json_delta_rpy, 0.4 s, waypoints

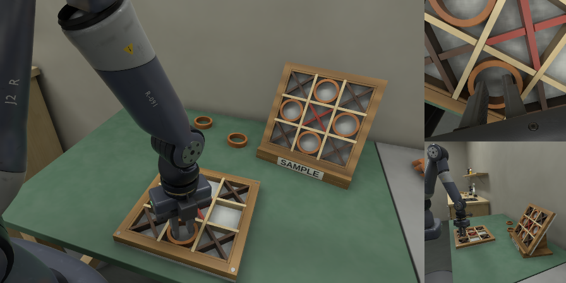R 322 -144 32, -1 0 -100, 71 -70 -1, 21. Base. Camera -3 -307 506, 78 25 -57, 32 -95 2

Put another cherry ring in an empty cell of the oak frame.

{"arm": {"position": {"x": 51.9, "y": -2.7, "z": 39.0}, "rotation": {"roll": 1.1, "pitch": -0.9, "yaw": -9.0}, "grip": 0.22}, "base": {"forward": 0.0, "left": -0.1, "turn_left": 0.0}}
